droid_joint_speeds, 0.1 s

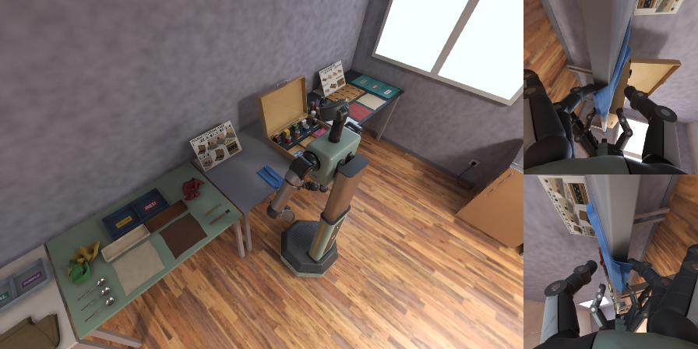R joints 8 21 -99 71 66 1 -135, 368 -2 6, 87 46 -19, -21 -1 -98, 44, tips 0 -30 145, 23 102 129, 0 32 146, -23 101 131. L joints 6 34 -97 75 67 7 -128, 366 115 5, 87 -45 -18, 20 0 98, 43, tips 0 30 145, 23 -101 131, 0 -31 146, -23 -102 130. Torso joints 891. Base. Camera -470 998 1618, 49 -42 -76, -66 -75 -1

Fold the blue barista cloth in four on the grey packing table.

[-0.01, -0.01, 0.00, 0.00, 0.01, 0.00, -0.01, 0.69, 0.000, 0.011, 0.000, 0.000, 0.000, 0.000, 0.000, 0.000, 0.000, 0.000, 0.000, 0.000, 0.00, 0.02, -0.01, 0.03, 0.01, 0.00, -0.01, 0.68, 0.000, -0.014, 0.000, 0.000, 0.000, 0.000, 0.000, 0.000, 0.000, 0.000, 0.000, 0.000, 0.000, 0.000, 0.000, 0.00]
